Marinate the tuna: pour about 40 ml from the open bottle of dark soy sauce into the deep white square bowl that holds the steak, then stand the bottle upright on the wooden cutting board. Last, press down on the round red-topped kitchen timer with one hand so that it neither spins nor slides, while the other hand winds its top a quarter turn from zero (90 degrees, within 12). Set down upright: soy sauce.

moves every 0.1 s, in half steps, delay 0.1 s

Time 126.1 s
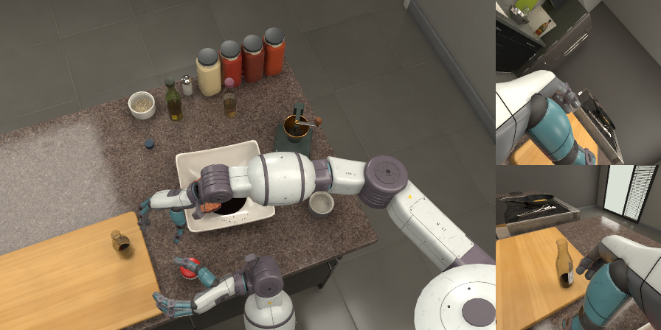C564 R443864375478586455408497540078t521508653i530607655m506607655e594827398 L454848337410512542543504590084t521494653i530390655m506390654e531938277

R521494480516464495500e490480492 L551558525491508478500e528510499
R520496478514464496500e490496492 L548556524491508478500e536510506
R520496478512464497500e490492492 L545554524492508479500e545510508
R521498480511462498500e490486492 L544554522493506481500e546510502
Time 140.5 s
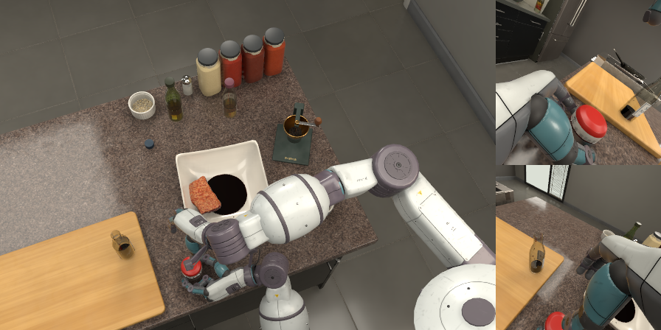C564 R461849362481597489449500586078t521508653i529607655m506608655e592800393 L464897354423543548553500585044t523490653i523408655m509444579e549943265

L511448488t499507500i499485500m500500507e484496524
L503436493t499508500i499488500m500500507e476494536
L495432496t499506500i499492500m500501506e471492548
L492432503t499503500m500501505e467490553
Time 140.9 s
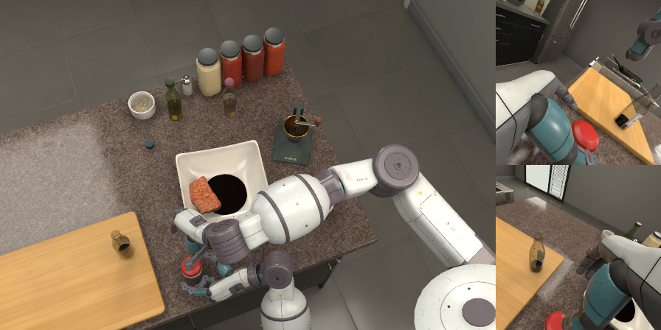C564 R462849362481597489449500586078t521508653i529607655m506608655e592800393 L466885352424543548553500585060t522498653i522390655m509445588e546943270

L490440506500502500500t500499500m500501503e467488553
L489446512t500498500m500500502e468488551
L490454514t500497500e470488547
L491462515500502500500
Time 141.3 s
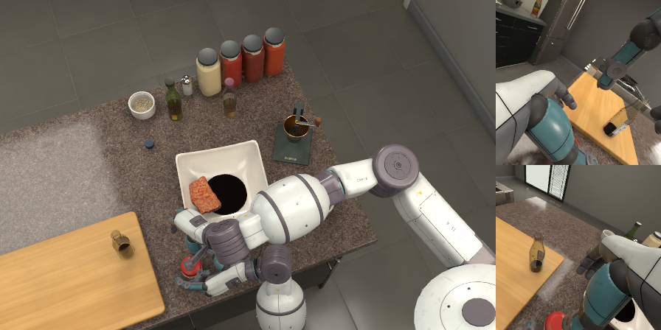C564 R462849362481597489449500586078t521508653i529607655m506608655e592800393 L464873354424543549554500584062t522499653i521388655m509446592e540940280

L491468512t500499500
L495482508
hold
L500500500
